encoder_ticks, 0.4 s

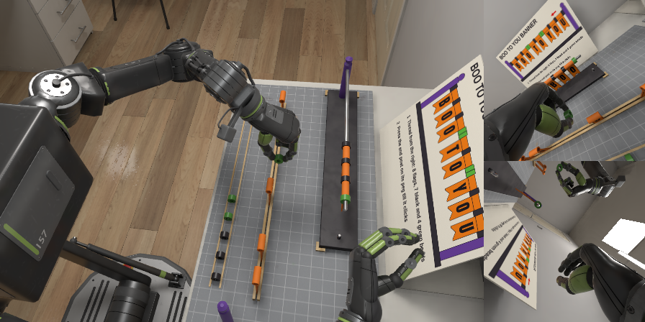R joints 71 9 -45 35 -31 54 5, 734 8 238, 83 55 11, -56 79 27, 6, tips 15 36 124, 21 58 125, 4 58 125, -13 58 122, -28 60 109. L joints 63 50 -45 115 53 -95 48, 503 237 136, 0 0 -100, -100 -1 0, 6, tips 16 -31 124, 16 -59 126, 7 -45 63, -10 -43 56, -22 -42 51. Torso joints 381. Base. Camera 561 -283 844, -16 57 -81, 98 17 -7
2856,2146,1542,2441,1691,2666,2102,6,15,36,124,21,58,125,4,58,125,-13,58,122,-28,60,109,2767,2621,1540,3360,2657,964,2592,6,16,-31,124,16,-59,126,7,-45,63,-10,-43,56,-22,-42,51,381,0,0,2048

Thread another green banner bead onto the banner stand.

2856,2146,1541,2443,1690,2665,2103,7,15,36,125,21,57,126,4,58,125,-13,58,122,-27,60,109,2837,2455,1462,3242,2580,942,2624,0,16,-42,121,18,-47,122,7,-45,63,-10,-43,56,-21,-42,51,381,0,0,2048
